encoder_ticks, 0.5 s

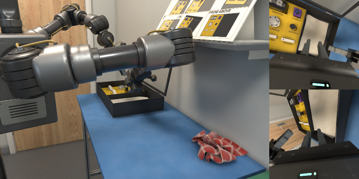R joints 100 21 -108 106 -23 -2 3, 534 64 137, 17 76 -63, -5 -63 -78, 22. L joints 123 29 -113 119 -62 -3 -6, 551 165 194, 43 -14 -89, -11 -99 10, 26. Torso joints 644. Base. Camera 46 -783 434, 50 82 -30, 86 -52 1
3182,2291,816,3255,1790,2026,2080,22,3449,2383,767,3401,1337,2013,1982,26,644,0,0,2048

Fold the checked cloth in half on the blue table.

3134,2404,755,3233,1927,1860,1772,32,3581,2388,808,3592,1261,2220,2214,26,645,0,0,2048
